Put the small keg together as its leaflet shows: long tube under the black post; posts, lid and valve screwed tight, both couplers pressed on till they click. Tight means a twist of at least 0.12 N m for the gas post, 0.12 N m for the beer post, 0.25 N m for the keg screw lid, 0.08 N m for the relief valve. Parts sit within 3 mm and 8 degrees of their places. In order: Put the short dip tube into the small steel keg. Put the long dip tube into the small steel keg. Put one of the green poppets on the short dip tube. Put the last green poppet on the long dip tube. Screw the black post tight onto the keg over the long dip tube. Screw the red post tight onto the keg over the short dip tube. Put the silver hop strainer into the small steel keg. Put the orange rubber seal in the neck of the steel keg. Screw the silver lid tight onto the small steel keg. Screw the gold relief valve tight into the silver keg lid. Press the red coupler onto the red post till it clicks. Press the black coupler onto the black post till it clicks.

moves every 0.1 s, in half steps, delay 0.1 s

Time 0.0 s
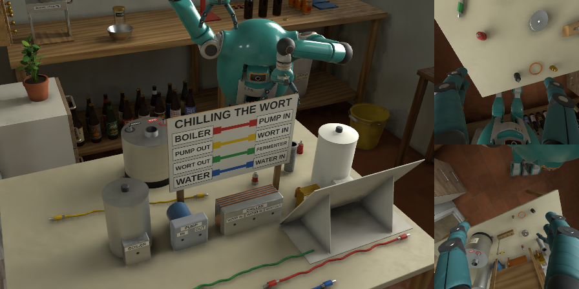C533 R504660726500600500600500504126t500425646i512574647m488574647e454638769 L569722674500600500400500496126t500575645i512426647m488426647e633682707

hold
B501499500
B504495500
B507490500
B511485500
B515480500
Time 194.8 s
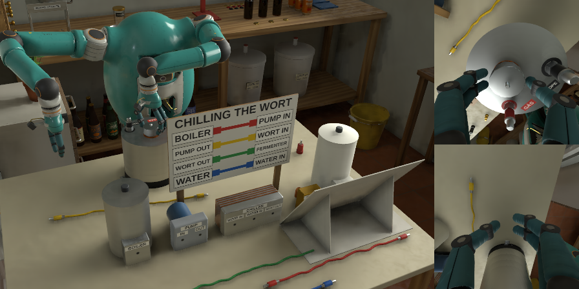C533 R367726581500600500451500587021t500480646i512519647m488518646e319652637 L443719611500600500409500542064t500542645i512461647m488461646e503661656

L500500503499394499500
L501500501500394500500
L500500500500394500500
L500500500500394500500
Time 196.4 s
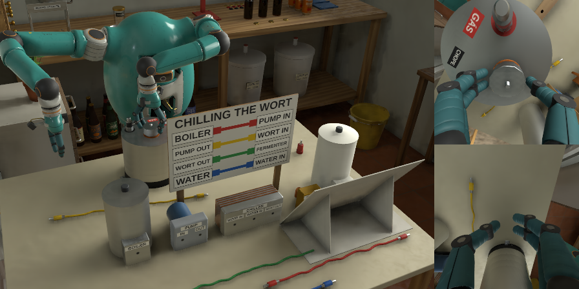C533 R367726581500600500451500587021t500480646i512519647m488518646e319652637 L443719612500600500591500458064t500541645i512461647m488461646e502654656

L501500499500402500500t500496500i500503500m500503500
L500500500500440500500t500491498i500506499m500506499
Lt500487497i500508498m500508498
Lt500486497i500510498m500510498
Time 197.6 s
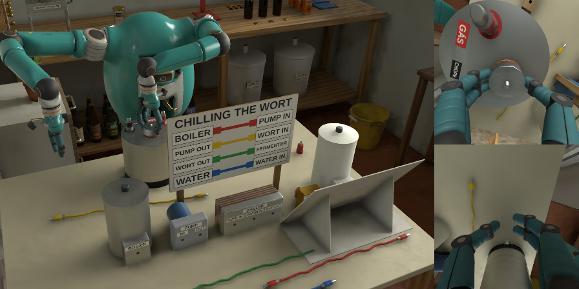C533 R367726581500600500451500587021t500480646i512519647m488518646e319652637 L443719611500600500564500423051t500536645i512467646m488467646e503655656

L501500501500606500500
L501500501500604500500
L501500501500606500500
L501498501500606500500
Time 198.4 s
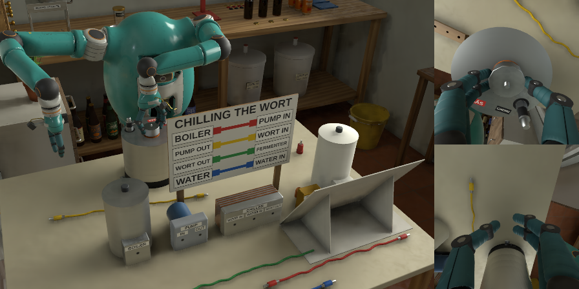C533 R367726581500600500451500587021t500480646i512519647m488518646e319652637 L443719611500600500424500436051t500536645i512467646m488467646e503659656

L501498501500606500500
L501500501500606500500
L500500500500606500500
L500500500500606500500
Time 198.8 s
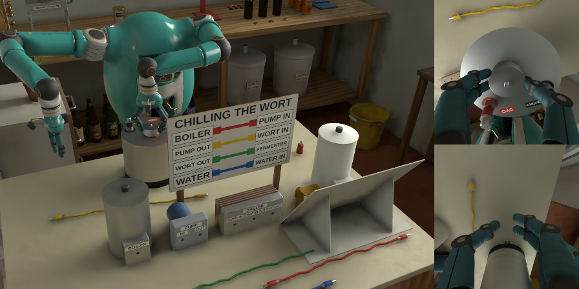C533 R367726581500600500451500587021t500480646i512519647m488518646e319652637 L443719611500600500400500508051t500535645i512467646m488467646e503660656

L500500500500604500500
L500500500500604500500
L500498500500606500500
L500498500500606500500
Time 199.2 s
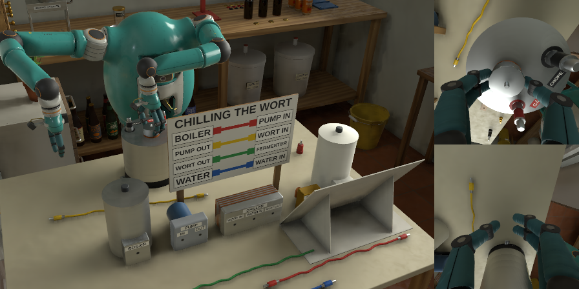C533 R367726581500600500451500587021t500480646i512519647m488518646e319652637 L443719611500600500435500576051t500535645i512467646m488467646e503661656

L499498499500606500500
L499498499500606500500
L499498499501606501500
L497498500501606501500
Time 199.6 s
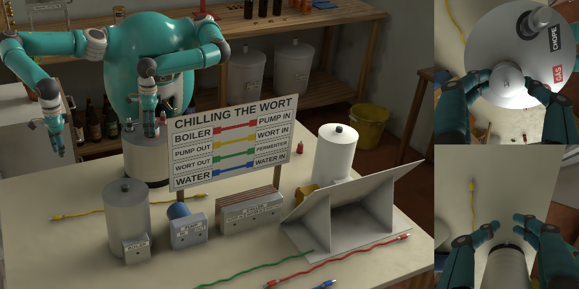C533 R367726581500600500451500587021t500480646i512519647m488518646e319652637 L443720611500600500508500600051t500535645i512467646m488467646e503662656

L497498500500598500500
L499498501500562500500
L499498501500524500500
hold
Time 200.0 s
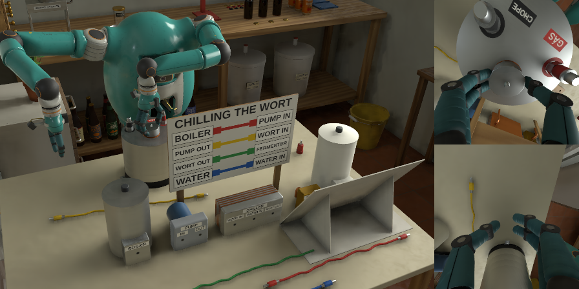C533 R367726581500600500451500587021t500480646i512519647m488518646e319652637 L443720611500600500560500580051t500535645i512467646m488467646e503663656

hold
Lt500492498i500506499m500506499
L497498500500502500500t500501500i500501500m500501500
Lt500502500i500498500m500498500
L500498500500496500500t500502500i500497500m500497500
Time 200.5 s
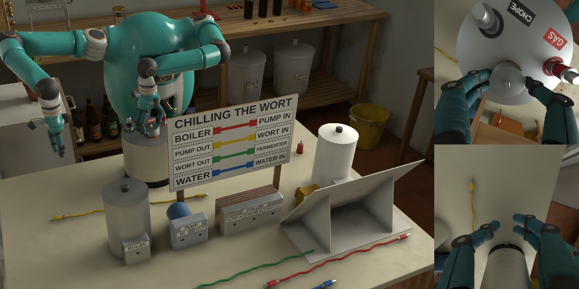C533 R367726581500600500451500587021t500480646i512519647m488518646e319652637 L443720611500600500561500579053t500537645i512467646m488467646e503663656

L500500500500460500500t500503500i500496500m500496500
L500500500500418500500t500503500i500495500m500495500
L500500500500398500500t500503500
L503500500500396500500t500501500i500497500m500497500
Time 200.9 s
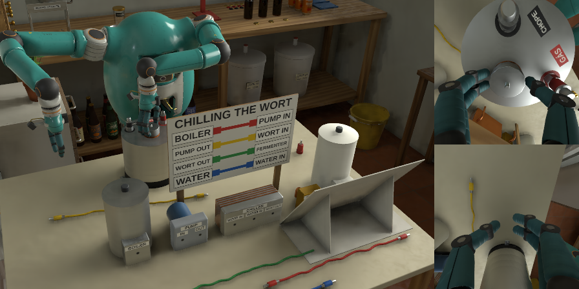C533 R367726581500600500451500587021t500480646i512519647m488518646e319652637 L443719611500600500526500597061t500541645i512463646m488463646e503663656

L503500500500394500500
L500500500500394500500
L500500500500394500500
L503500500500394500500
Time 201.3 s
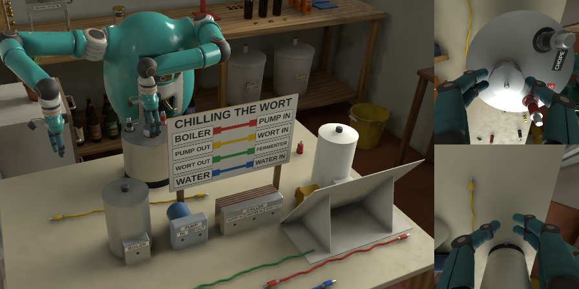C533 R367726581500600500451500587021t500480646i512519647m488518646e319652636 L443719611500600500451500587063t500541645i512461646m488461646e503662656

L503498500500394500500
L500498500500396500500
L500500500500396500500
L501500499500394500500
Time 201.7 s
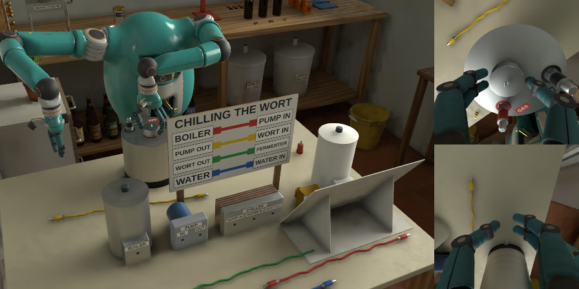C533 R367726581500600500451500587021t500480646i512519647m488518646e319652637 L443719611500600500404500527063t500541645i512461646m488461646e503661656

L501498499500394500500
L500500500500394500500
L500500503500396500500
L500500503500396500500
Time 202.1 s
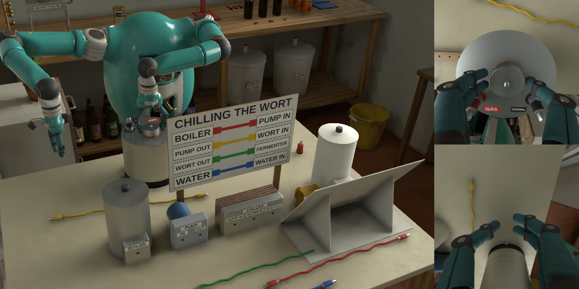C533 R367726581500600500451500587021t500480646i512519647m488518646e319652637 L444719611500600500413500451063t500541645i512461646m488461646e503659656

L500498500500394500500
L499500499500394500500t500496500i500504500m500504500
L499500499500396500500t500492500i500506500m500506500e497500500
L499502501500402500500t500495500i500503500m500503500
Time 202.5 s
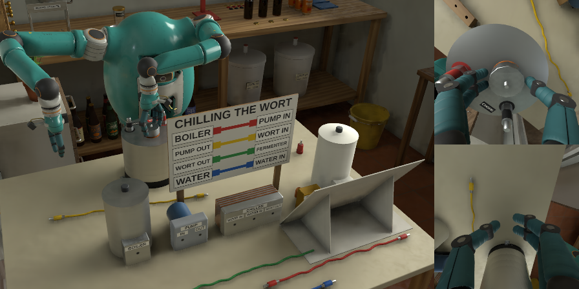C533 R367726581500600500451500587021t500480646i512519647m488518646e319652637 L444719611500600500472500404061t500540645i512462646m488462646e503658656

L499500501500438500500i500502500m500502500
L500500503t500501500i500500501m500505500
L501500501501500499500
L501500501500510500500
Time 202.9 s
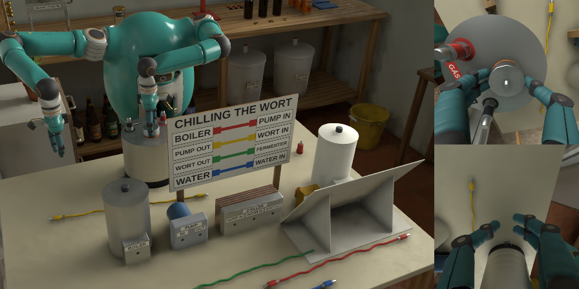C533 R367726581500600500451500587021t500480646i512519647m488518646e319652637 L443719612500600500509500400055t500538646i512464647m488466646e503658656

L501502501500540500500t500496499i500503499m500502500
L501502499500574500500t500489498i500508498m500505499
L500502500500590500500t500483497i500512498m500510498
L500500500500592500500t500483497i500511498m500511498
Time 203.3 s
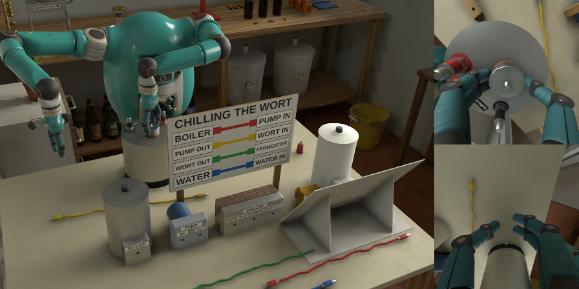C533 R367726581500600500451500587021t500480646i512519647m488518646e319652637 L443720611500600500472500404053t500537645i512467646m488467646e503658656

L500500500500594500500t500483497i500511498m500513498
L499500499500594500500i500511498
L500500500500592500500
L500500500500592500500
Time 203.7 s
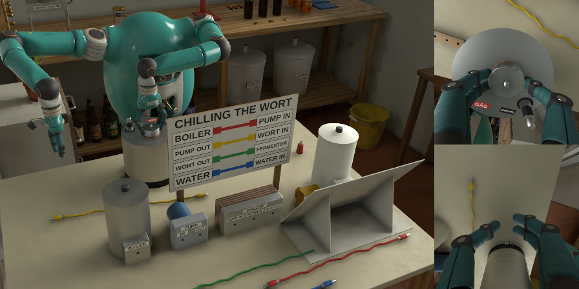C533 R367726581500600500451500587021t500480646i512519647m488518646e319652637 L443720611500600500417500444051t500535645i512467646m488467646e503660656

L500500500500594500500
L500500500500594500500
L500500500500592500500
L500498500500586500500
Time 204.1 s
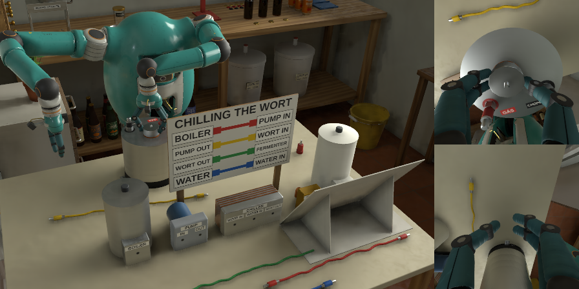C533 R367726581500600500451500587021t500480646i512519647m488518646e319652637 L443720611500600500400500509051t500536645i512467646m488468647e503661656

L500498500500556500500
hold
hold
hold
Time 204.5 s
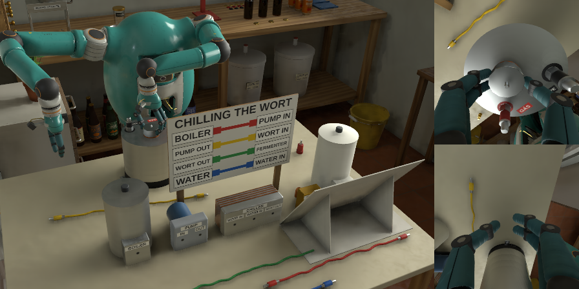C533 R367726581500600500451500587021t500480646i512519647m488518646e319652637 L443720611500600500409500541051t500536645i512467646m488467647e503661656

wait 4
L500498500500510500500t500477494i500517496m500518495
L501498501500520500500t500476493i500518496m500519495
L501498501500522500500t500475493i500519496m500520495
L500498500501522501500
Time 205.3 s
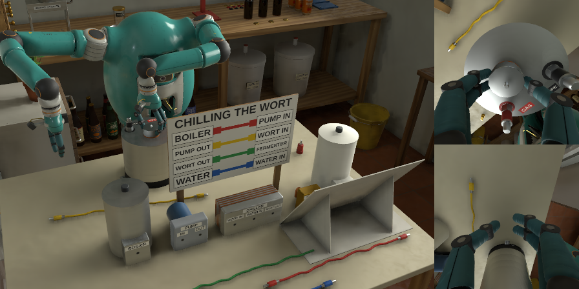C533 R367726581500600500451500587021t500480646i512519647m488518646e319652637 L443720611500600500412500547051t500535645i512467646m488468646e503661656

L500498500501524501500
L501498501500524500500
L500498500500524500500
L500498500500522500500
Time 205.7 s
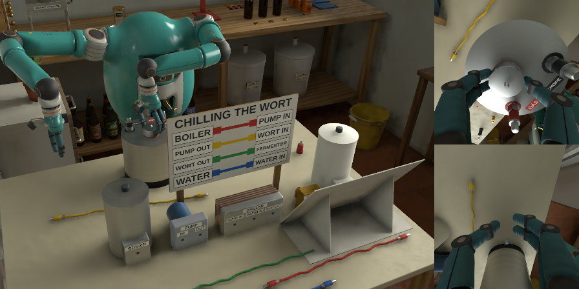C533 R367726581500600500451500587021t500480646i512519647m488518646e319652637 L443720611500600500421500562050t500535645i512467646m488468646e503662656

L500498500500522500500
L501498499500522500500
L501498499501518501500
L500500500500500500500
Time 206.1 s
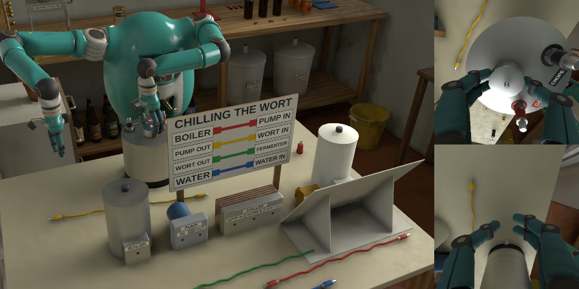C533 R367726581500600500451500587021t500480646i512519647m488518646e319652637 L443720611501600500432500574050t500535645i512467646m488468646e503662656

hold
hold
hold
hold
L500500500500504500500
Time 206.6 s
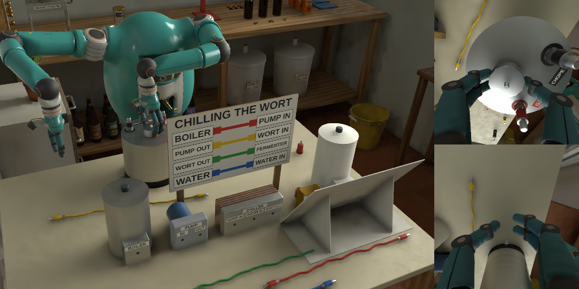C533 R367726581500600500451500587021t500480646i512519647m488518646e319652637 L443720611501600500432501573050t500535645i512467646m488468646e503662656

L501500501500508500500
L501500501500508500500
hold
hold
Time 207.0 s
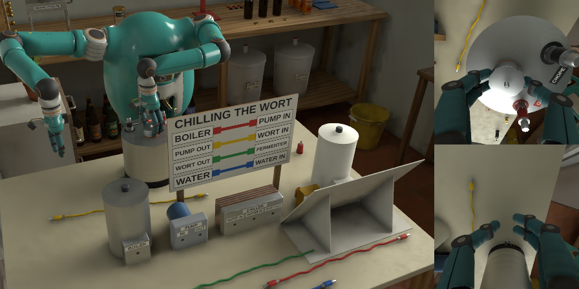C533 R367726581500600500451500587021t500480646i512519647m488518646e319652637 L443720611501600500435501576050t500535645i512467646m488468646e503662656

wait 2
Lt500487497i500510498m500510498
Lt500501500i500501500m500501500
Lt500502500i500499500m500499500
Lt500502500i500497500m500497500
Lt500503500i500496500m500496500
Lt500507500i500491500m500490500
hold
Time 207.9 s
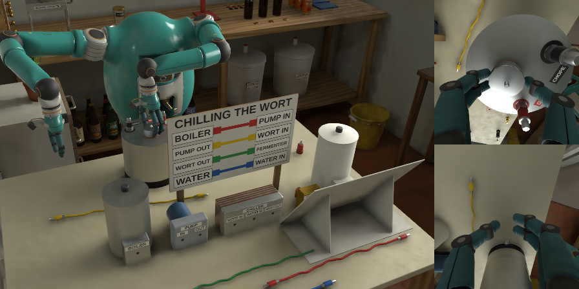C533 R367726581500600500451500587021t500480646i512519647m488518646e319652637 L443720611501600500435501576056t500538645i512464646m488465647e503662656

Lt500504500
Li500498500
Lm500499500
hold
hold
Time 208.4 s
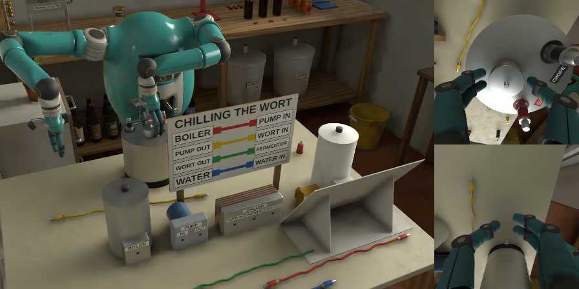C533 R367726581500600500451500587021t500480646i512519647m488518646e319652637 L443720611501600500435501576070t500544645i512457647m488457647e503662656

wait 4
L497468500500494500500
L500438503500488500500t500496500i500504500m500504500
L515426519500480500500t500488500i500512500m500512500
L535436538500472500500t500488500i500512500m500512500
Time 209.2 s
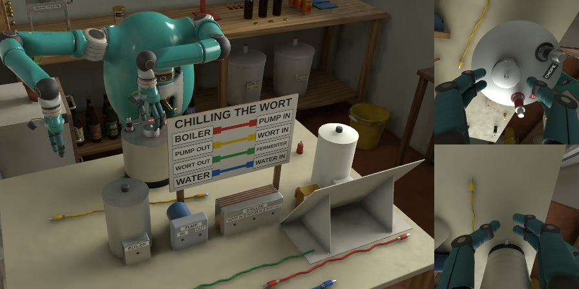C533 R367726581500600500451500587021t500480646i512519647m488518646e319652637 L444711612501600500431501572067t500542645i512459647m488458647e503658656

L554456549500468500500t500488500i500512500m500512500
L566478553501466501500t500497500i500502500m500502500
L570492558501464501500t500490498i500508499m500508499
L571498562501462499500t500498500i500502500m500502500
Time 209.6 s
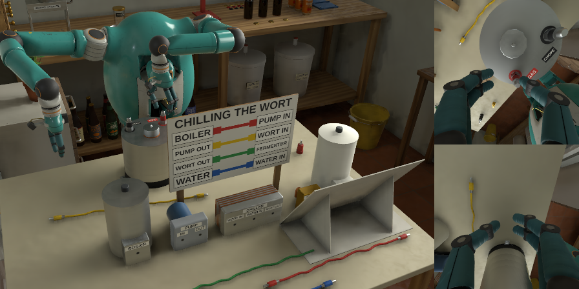C533 R367726581500600500451500587021t500480646i512519647m488518646e319652637 L455703623500600499415500553044t500531645i512470647m488469647e516653661

L574506562501462499500t500490497i500508498m500508498
L579514561503462500500t500501501i500501500m500501500
L569524556501464501500t500494499i500505499m500505499
L556532551501466501500t500503502i500499501m500499501
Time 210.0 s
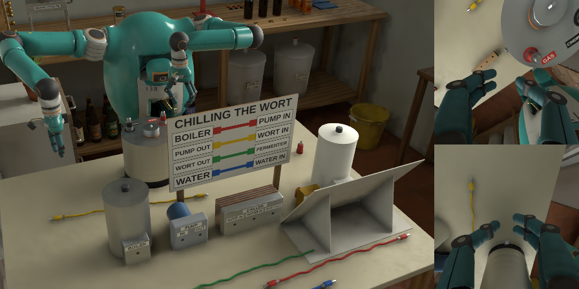C533 R367726581500600500451500587021t500480646i512519647m488518646e319652637 L471705636500600500404500528033t500524644i512475646m488475646e534653671

L551540546501464499500
L551548543501462499500t500504501
L555556544501462499500
L558560547500462500500
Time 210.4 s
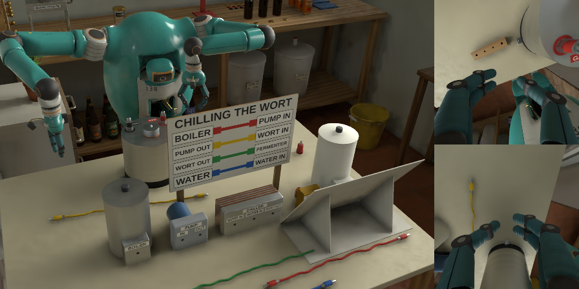C533 R367726581500600500451500587021t500480646i512519647m488518646e319652637 L482715647500600500400500501035t500526645i512475646m488475646e547656681

L560562553500460500500
L559562557500460500500e550520568
L557562559500462500500
L556562557501462501500
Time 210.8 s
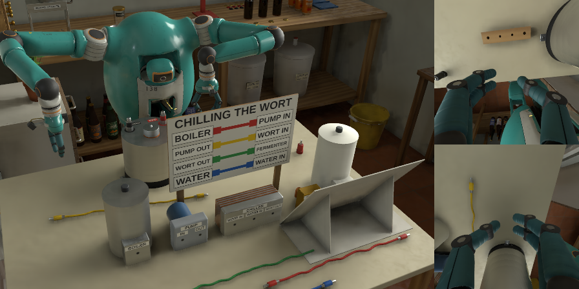C533 R367726581500600500451500587021t500480646i512519647m488518646e319652637 L495728658500600499404500471036t500527645i512474646m488474646e558662694

L556560554501462501500
L555558550500462500500
L558560547501462499500
L558560544501462499500
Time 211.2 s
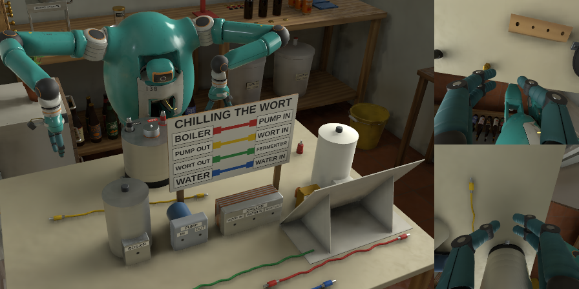C533 R367726581500600500451500587021t500480646i512519647m488518646e319652637 L507741670500600500416499445036t500527645i512474646m488474646e566667711

L551554540500462500500
L540546534499464499500
L526546525499476499500
L515546516500488500500
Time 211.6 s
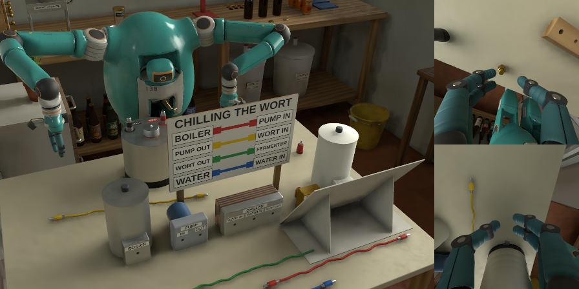C533 R367726582500600500451500587021t500480646i512519647m488518646e319652637 L516752679500600500434500425036t500527645i512474646m488474646e569670725

L508532509e500510506
L503516503e499502499
hold
hold
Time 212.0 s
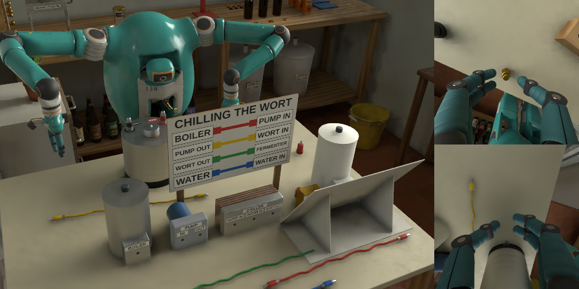C533 R367725581500600500451500587021t500480646i512519647m488518646e319652637 L518758680500600500436500423036t500527645i512474646m488474646e569672728

hold
hold
L496520504
L491540508
L491546508
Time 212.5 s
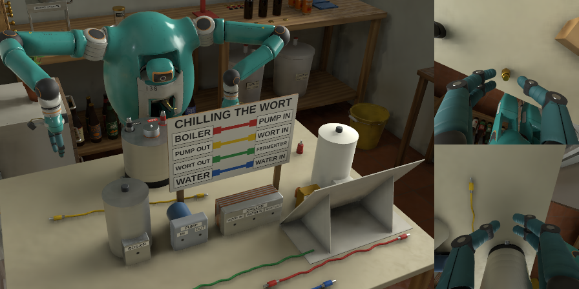C533 R367726581500600500451500587021t500480646i512519647m488518646e319652637 L518760680500600500436500423036t500527645i512474646m488474646e569673727

L496536501
L497524500
L499512501
L499506501
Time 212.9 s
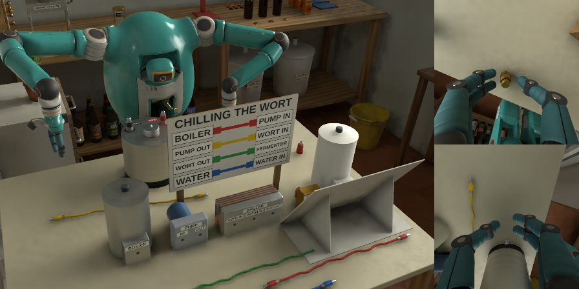C533 R367726581500600500451500587021t500480646i512519647m488518646e319652637 L516768681500600500436500423036t500527645i512474646m488474646e568679726

hold
hold
Lt500496500i500504500m500504500
Lt500495500i500505500m500505500
Lt500495500
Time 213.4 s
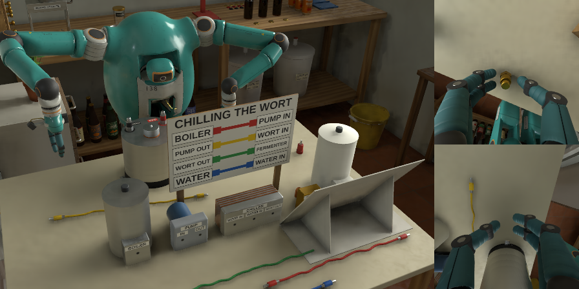C533 R367726581500600500451500587021t500480646i512519647m488518646e319652637 L516768681500600500436500423035t500527645i512475646m488475647e568680726

Lt500495500i500505500m500505500
Lt500495500i500505500m500505500
Lt500495500i500505500m500505500
Lt500495500i500505500m500505500
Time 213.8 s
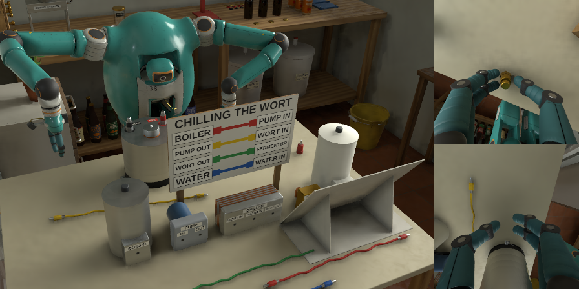C533 R367726581500600500451500587021t500480646i512519647m488518646e319652637 L516768681500600500436500423022t500520645i512481646m488481647e568679726

Lt500495500i500505500m500505500
Lt500495500i500505500m500505500
Lt500495500i500505500m500505500
Lt500501500i500505500m500500499
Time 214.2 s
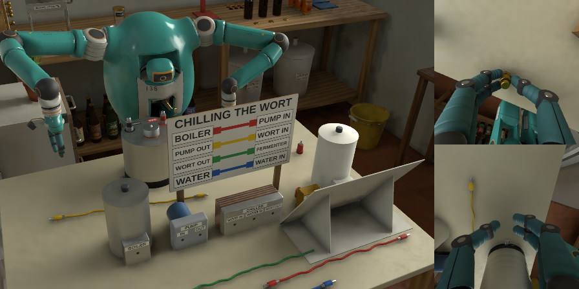C533 R367726581500600500451500587021t500480646i512519647m488518646e319652637 L516768681500600500436500423012t500515646i512486647m488486647e568679726

L500500500t500497499i500502499m500503499
Lt500492497i500504498m500506498
Lt500489495i500505497m500508497
Lt500491496i500505498m500506498
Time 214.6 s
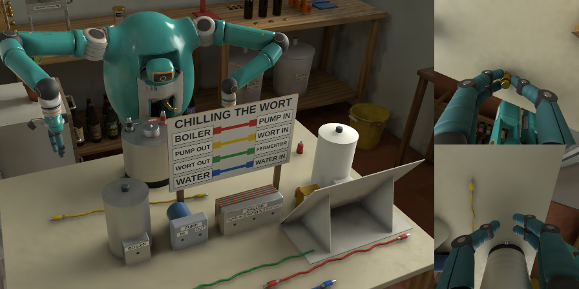C533 R367726581500600500451500587021t500480646i512519647m488518646e319652637 L516768681500600500436500423010t500514646i512488647m488487647e568679726

L500496500i500506498m500507498
L496476496
L490456490500496500500t500492497
L478448482500484500500m500508497
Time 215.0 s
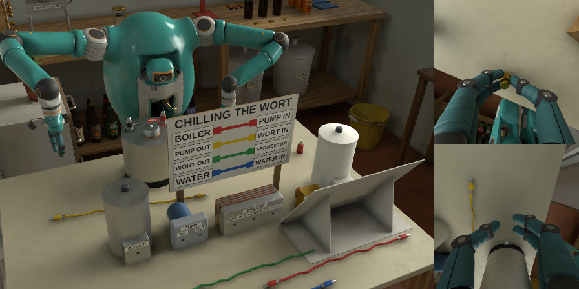C533 R367726581500600500451500587021t500480646i512519647m488518646e319652637 L516765681500600500436500423009t500513645i512488647m488487647e568678725

L466450469500470500500e492490456
L455452460501464499500i500507497e487496436
L449450454501462499500t500491497
L448446450500462500500
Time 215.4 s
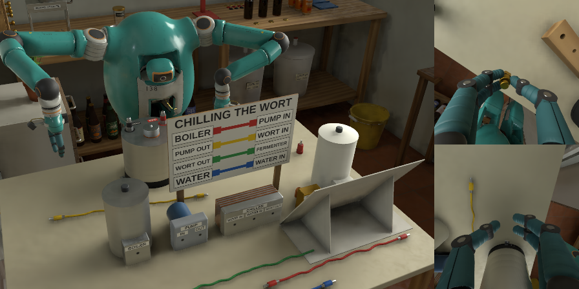C533 R367726581500600500451500587021t500480646i512519647m488518646e319652636 L508754674501600500454500411009t500513645i512488646m488487647e567676717

L448446447500464500500m500508497
L447446449500464500500t500490496
L446446451500462500500
L446444451499462499500
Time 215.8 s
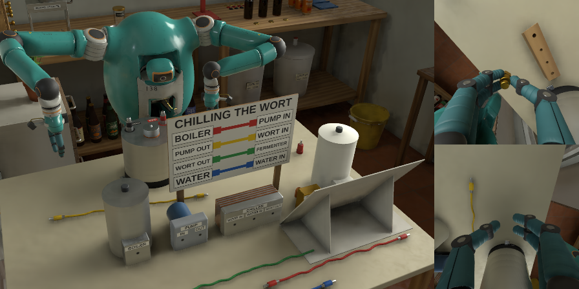C533 R367726581500600500451500587021t500480646i512519647m488518646e319652637 L497742662501600500480500402009t500513645i512488646m488487647e562675701

L448442453499462499500
L451442453500464500500e458470438
L452444454500464500500e455466443
L451446453500462500500
